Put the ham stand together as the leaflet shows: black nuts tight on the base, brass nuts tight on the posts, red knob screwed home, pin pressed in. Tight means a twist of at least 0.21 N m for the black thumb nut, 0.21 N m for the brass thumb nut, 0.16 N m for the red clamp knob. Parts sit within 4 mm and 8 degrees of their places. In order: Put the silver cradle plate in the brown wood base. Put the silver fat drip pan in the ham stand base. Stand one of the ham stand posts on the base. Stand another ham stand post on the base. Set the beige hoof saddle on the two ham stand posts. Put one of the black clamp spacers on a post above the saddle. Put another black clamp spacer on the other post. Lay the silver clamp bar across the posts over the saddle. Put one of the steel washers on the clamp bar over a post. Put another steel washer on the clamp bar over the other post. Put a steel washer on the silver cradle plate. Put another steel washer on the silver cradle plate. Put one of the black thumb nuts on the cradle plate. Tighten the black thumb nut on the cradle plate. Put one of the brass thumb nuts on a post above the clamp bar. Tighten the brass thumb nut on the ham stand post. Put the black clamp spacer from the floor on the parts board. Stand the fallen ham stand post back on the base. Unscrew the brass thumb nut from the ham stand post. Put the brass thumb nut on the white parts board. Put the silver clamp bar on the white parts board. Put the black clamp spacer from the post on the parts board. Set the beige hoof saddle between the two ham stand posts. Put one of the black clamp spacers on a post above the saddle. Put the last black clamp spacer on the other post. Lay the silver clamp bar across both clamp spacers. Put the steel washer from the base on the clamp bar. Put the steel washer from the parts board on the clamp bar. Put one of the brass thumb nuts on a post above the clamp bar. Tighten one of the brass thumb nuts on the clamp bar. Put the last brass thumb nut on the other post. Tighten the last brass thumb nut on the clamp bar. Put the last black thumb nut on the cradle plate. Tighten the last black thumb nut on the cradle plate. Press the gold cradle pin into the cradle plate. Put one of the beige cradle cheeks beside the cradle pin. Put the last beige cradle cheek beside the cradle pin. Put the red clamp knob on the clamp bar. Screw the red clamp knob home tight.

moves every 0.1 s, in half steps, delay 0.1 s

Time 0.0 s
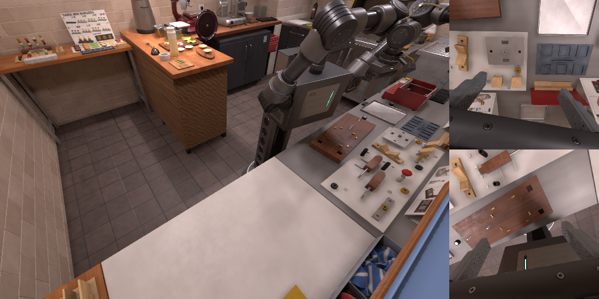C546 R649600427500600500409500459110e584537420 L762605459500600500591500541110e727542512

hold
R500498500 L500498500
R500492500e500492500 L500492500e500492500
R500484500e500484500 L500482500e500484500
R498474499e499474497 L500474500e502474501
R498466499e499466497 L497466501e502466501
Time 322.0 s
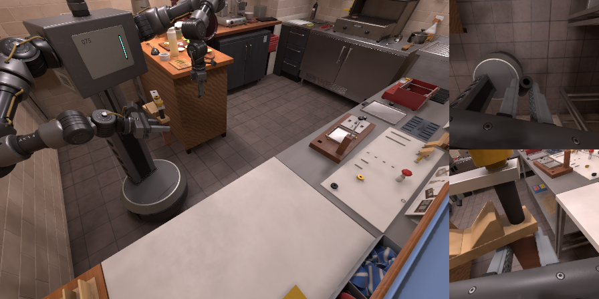C546 R442620399579540546550500414032e334598333 L468628480500600500536500407016e485532532

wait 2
R498494499 L500496500
R500482500e500484500 L500484500e500486500
R500466500e500466500 L500468500e500468500
R499448502e501452498 L497450501e500452500
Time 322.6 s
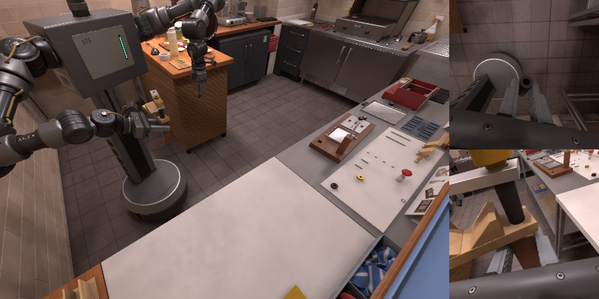C546 R442619399579540546550500414032e334597333 L468627480500600500536500407016e485531532

R497438503e501446498 L497440501e497446503
R497440501e501448498 L497442501e498448504
R498446499e500450500 L500448500e499452502
R500454500e498454499 L500456500e500454500
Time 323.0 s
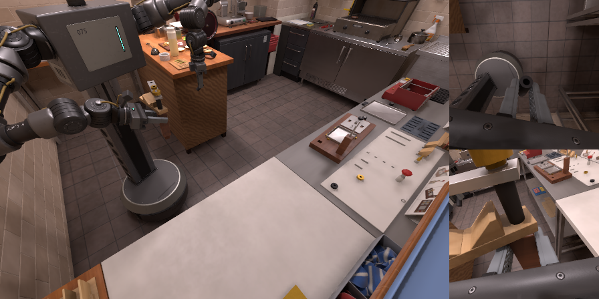C546 R442608399579540546550500413032e335587332 L468616480500600500536500407016e485521533

R500456500e500456500 L500456500e500456500
R499460502e497458501 L500462500e501458498
R497472501e497468503 L499474502e503470497
hold
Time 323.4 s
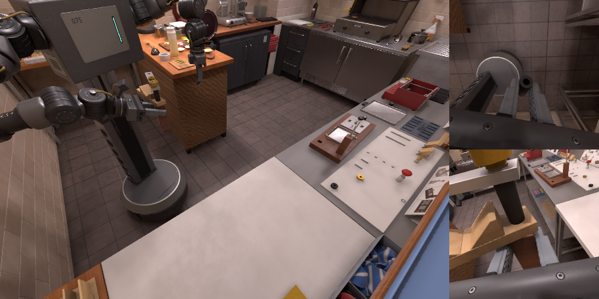C546 R442600399579540546550500414032e335578333 L468608480500600500536500407016e485512533

hold
hold
hold
hold
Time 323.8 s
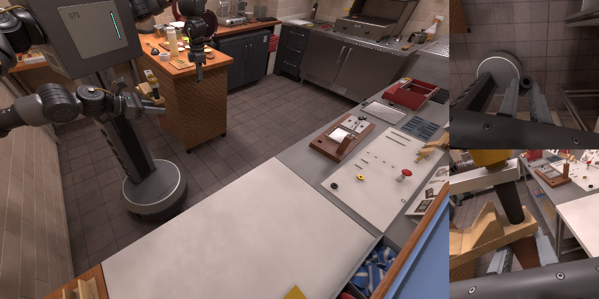C546 R442599399579540546550500414032e334577333 L468607480500600500536500407016e485511532

hold
B500500501
B500500504
B500500507
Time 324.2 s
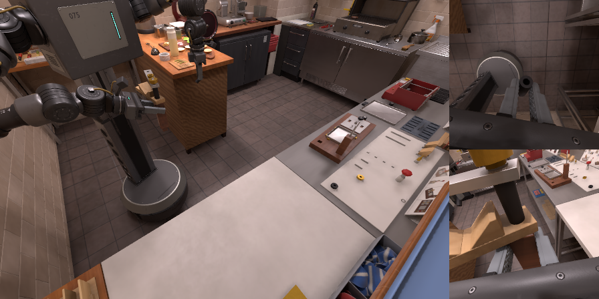C546 R442599399579540546550500414032e334577333 L468607480500600500536500407016e485511532

B500500509
B500500511
B500500513
B500500516
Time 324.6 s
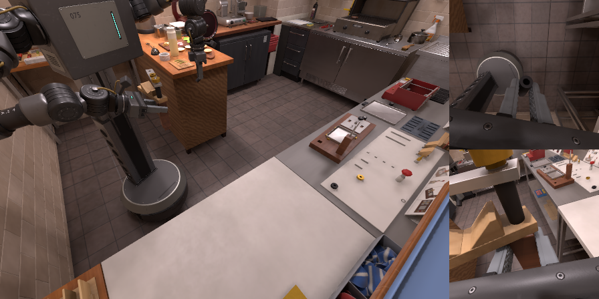C546 R444599401578540548552500415032e338576333 L468607483500600500538500408016e484511535

B500500517
B500500517
B500500517
B500500517
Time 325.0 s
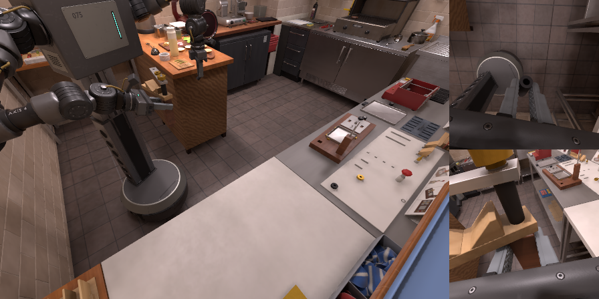C546 R448599406576540552556500417032e345576332 L468607488500600500543500410016e481511542

B500500517
B500500516
B500500515
B500500513
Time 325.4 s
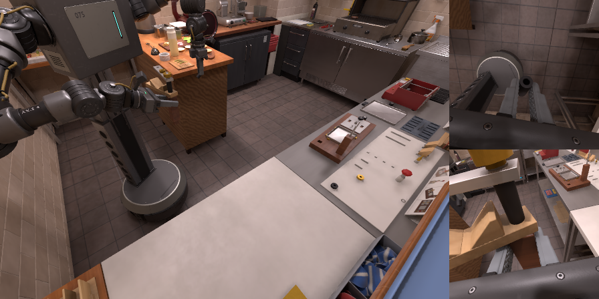C546 R452599411573540555560500420032e352576333 L468607495500600500547500412016e478511549

B500500511
B500500509
B500500507
hold
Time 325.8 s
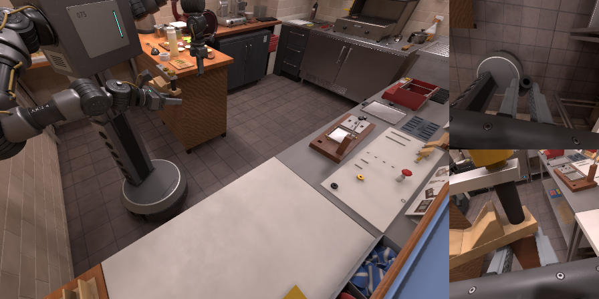C546 R454599415571540558563500422032e358576333 L467607499500600500550500413016e476511553

hold
B500500502
B500500505
B500500508
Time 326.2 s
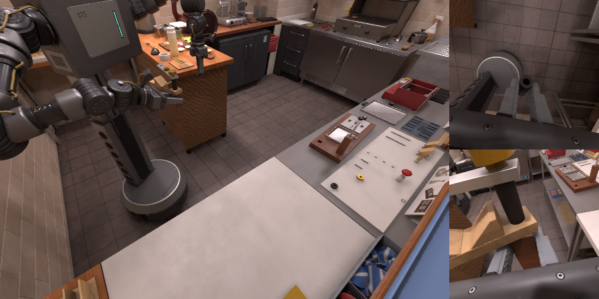C546 R454599416571540558564500423032e359576333 L467607500500600500551500414016e475511554

B500500510
B500500512
B500500514
B500500516
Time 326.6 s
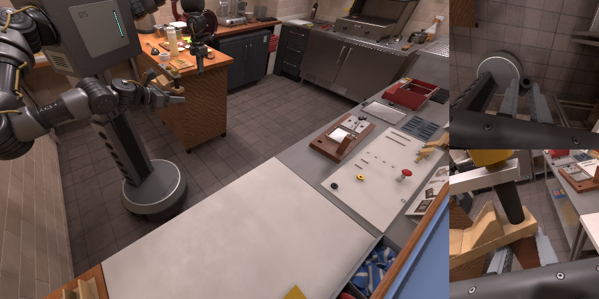C546 R456599418569540560565500424032e363576334 L467607502500600500553500415016e473511558

B500500517
B500500517
B500500517
B500500517
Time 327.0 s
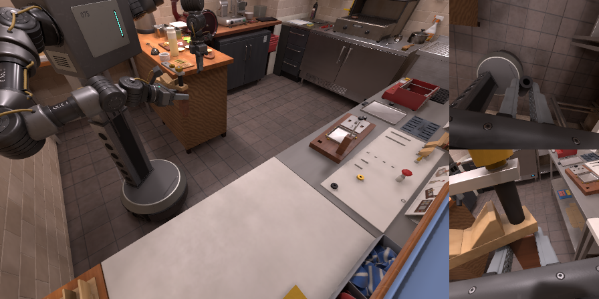C546 R459599424566540563569500428032e370576335 L466607509500600500557500418016e470511564

B500500517
B500500516
B500500514
B500500512
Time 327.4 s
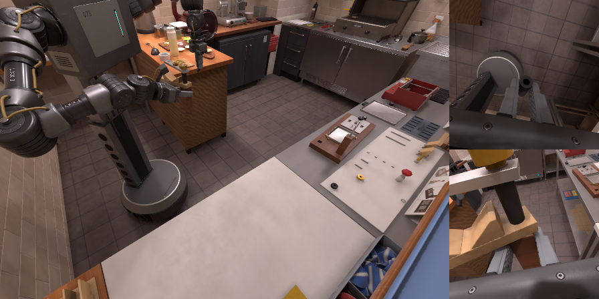C546 R462599430563540567572500431032e377576336 L464607515500600500561500421016e466511570

B500500510
B500500508
B500500505
hold
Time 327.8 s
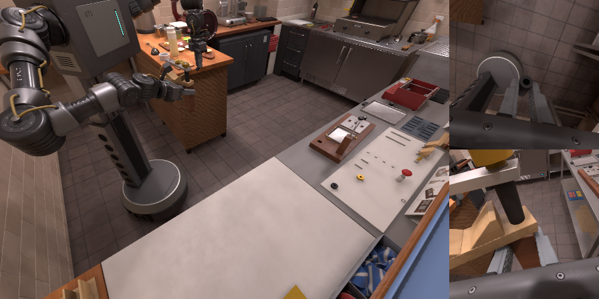C546 R464599433561540568575500433032e382576337 L463607518500600500563500423016e463511573

B500500502
B500500503
B500500506
B500500508
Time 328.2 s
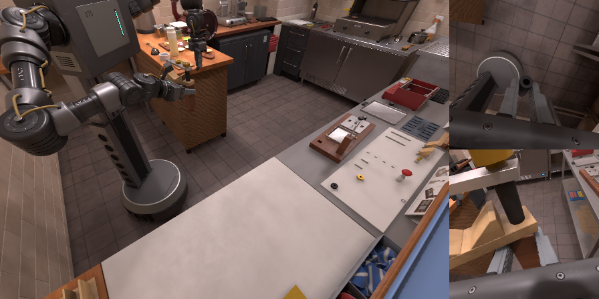C546 R464599434561540569575500434032e383576337 L463607519500600500564500423016e462511574

B500500511
B500500513
B500500515
B500500516
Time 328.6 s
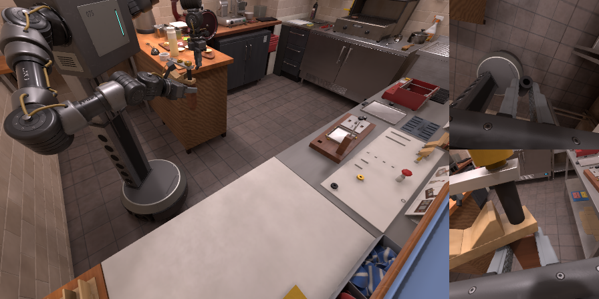C546 R465599438558540571577500436032e387576339 L462607523500600500566500425016e460511578

B500500517
B500500518
B500500518
B500500517
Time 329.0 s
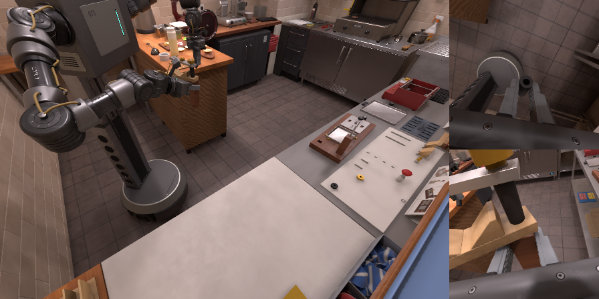C546 R467599443555540573580500439032e394576341 L460607527500600500569500428016e455511583

B500500516
B500500515
B500500514
B500500512
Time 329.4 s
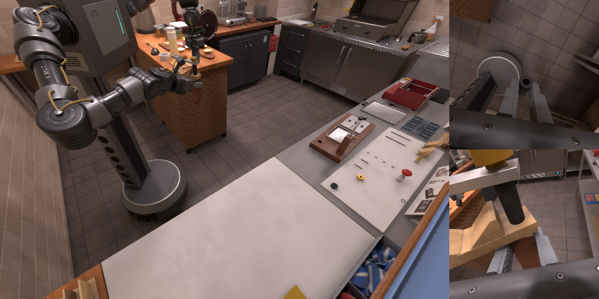C546 R469599450551540576583500444032e401576343 L458607534500600500573500432016e450511588

B500500510
B500500507
B500500505
hold
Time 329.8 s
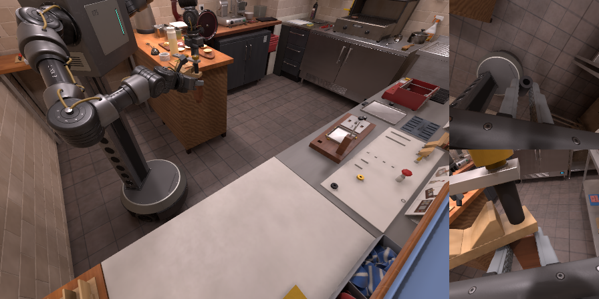C546 R470599454549540577584500446032e405576345 L456607537500600500575500434016e447511591

B500500502
B500500503
B500500506
B500500508
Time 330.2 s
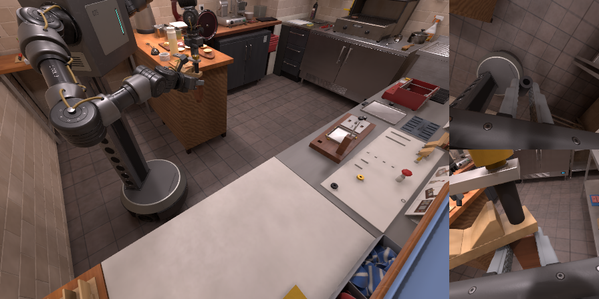C546 R471599454548540578585500447032e406576346 L456607538500600500576500434016e446511592

B500500511
B500500513
B500500515
B500500516
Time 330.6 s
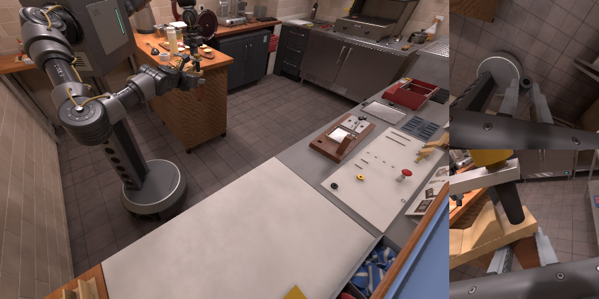C546 R471599458546540579586500450032e410576347 L454607541500600500577500437016e443511595

B500500517
B500500517
B500500518
B500500518
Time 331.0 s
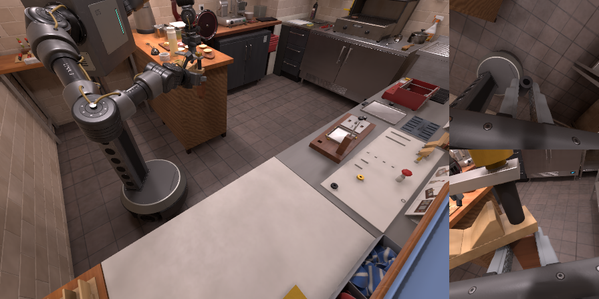C546 R472599464542540581589500454032e417576351 L451607546500600500580500440016e438511600

B500500517
B500500515
B500500513
B500500511
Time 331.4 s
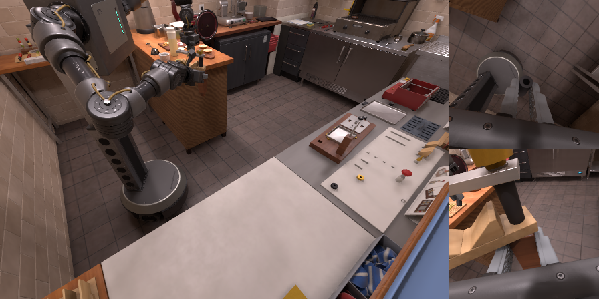C546 R473599471538540583591500458032e423576354 L448607552500600500583500445016e432511604

B500500509
B500500507
B500500505
hold
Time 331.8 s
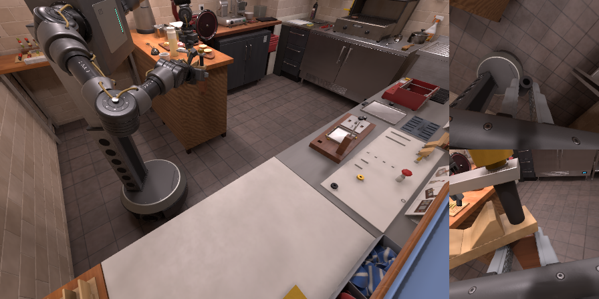C546 R474599474536540584592500461032e427576357 L446607554500600500585500447016e428511607

B500500502
B500500503
B500500506
B500500509
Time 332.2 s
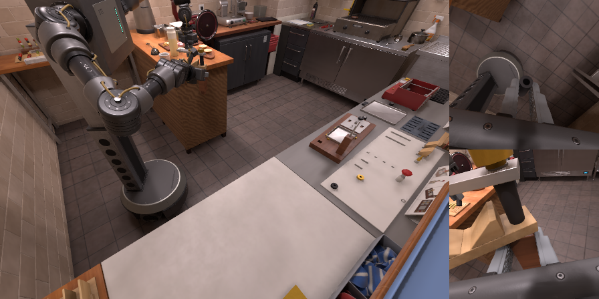C546 R474599475535540585592500462032e428576357 L446607555500600500585500448016e427511607

B500500512
B500500514
B500500516
B500500517
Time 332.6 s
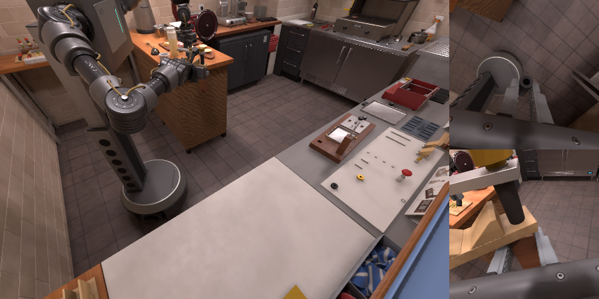C546 R474599479533540586593500464032e432576360 L443607558500600500587500450016e423511610

B500500517
B500500517
B500500517
B500500517
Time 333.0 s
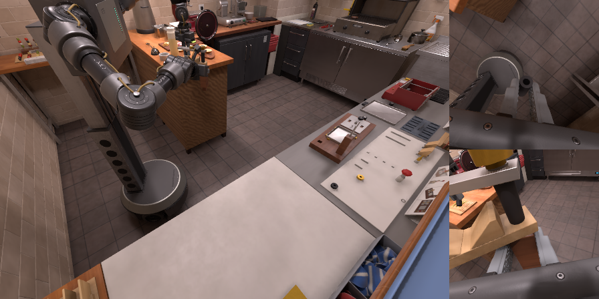C546 R474599486528540587595500469032e438576364 L440607563500600500589500455016e417511614

B500500516
B500500514
B500500513
B500500511
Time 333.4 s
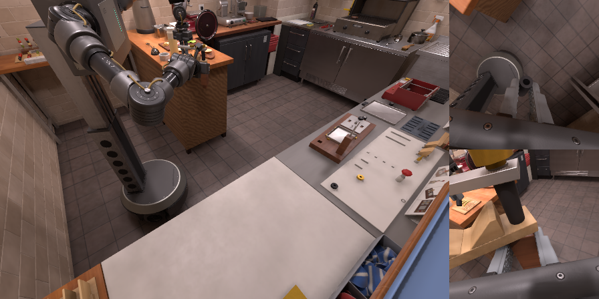C546 R474599492524540588596500473032e443576369 L436607568500600500591500459016e411511617

B500500508
B500500505
B500500503
B500500503
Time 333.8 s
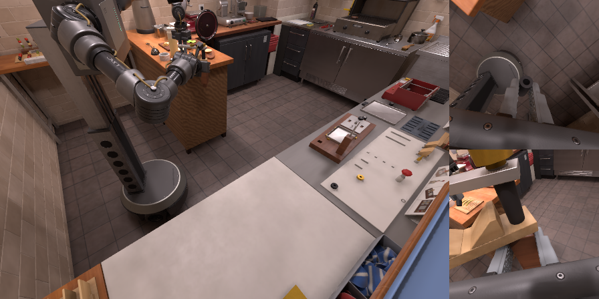C546 R474599495522540589597500476032e446576371 L434607570500600500592500461016e408511618

B500500505
B500500510
B500500513
B500500514
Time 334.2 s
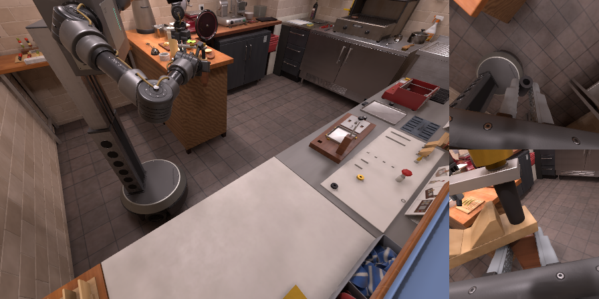C546 R473599497521540589597500478032e448576373 L432607571500600500593500463016e406511619

B500500513
B500500510
hold
hold
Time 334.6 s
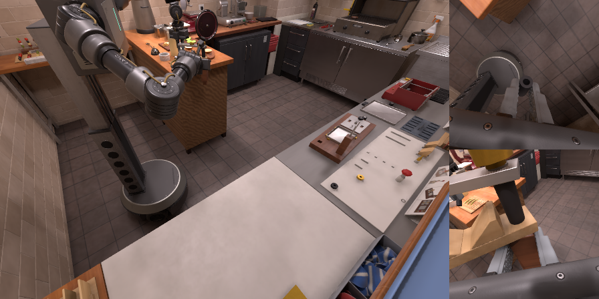C546 R473599502517540590598500481032e452576377 L429607575500600500594500466016e400511622

B501500500
B503500500
B504500500
B505500500
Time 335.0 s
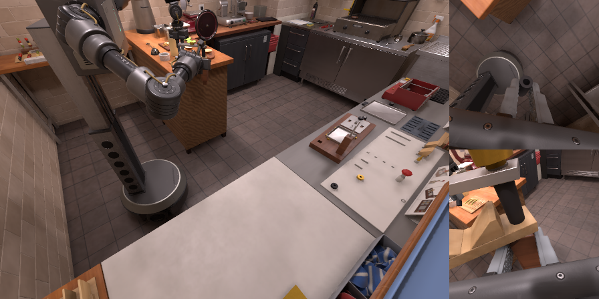C546 R473599502517540590598500481032e453576377 L429607575500600500594500466016e401511622

B506500500
B507500500
B507500500
B508500500
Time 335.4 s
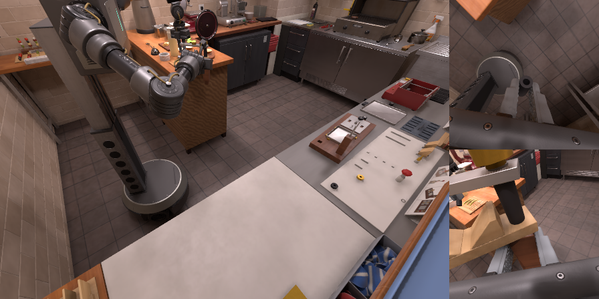C546 R476599503517540590598500481032e455576378 L431607575500600500594500466016e403511622

B509500500
B510500500
B511500500
B511500500
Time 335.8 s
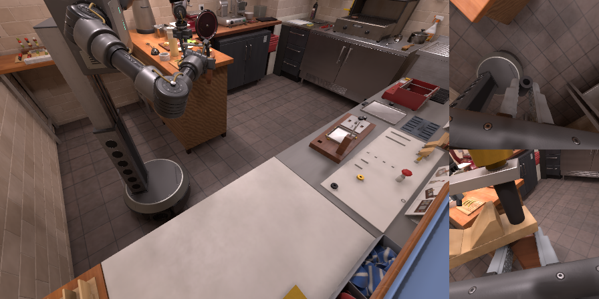C546 R479599504517540590598500481032e458576379 L435607576500600500594500466016e406511623

B511500500
B511500500
L498498499 B511500500
B511500500
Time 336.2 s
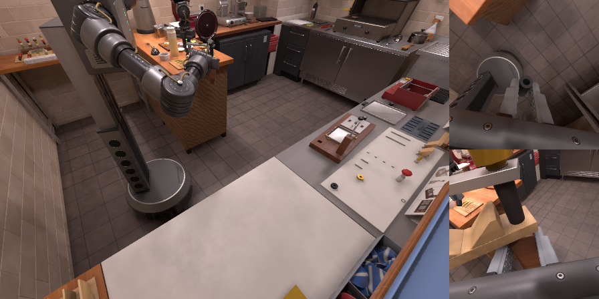C546 R484599505517540590598500481032e463576380 L439607578500600500594500466016e411511625

B511500500
B511500500
B510500500
B509500500
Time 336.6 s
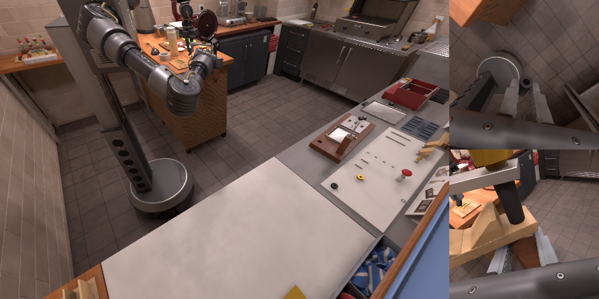C546 R488599506517540590598500481032e467576381 L444607579500600500594500466016e415511626

B508500500
B507500500
B507500500
B506500500
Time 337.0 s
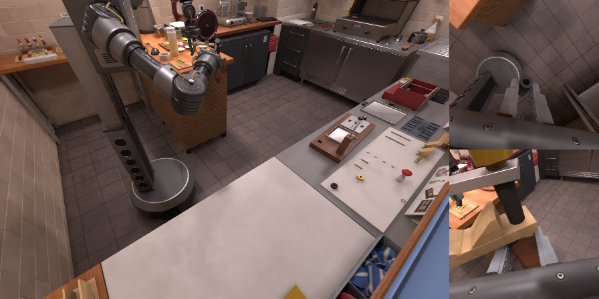C546 R491599507517540590598500481032e471576382 L447607580500600500594500466016e419511627

B505500500
hold
B502500500
hold
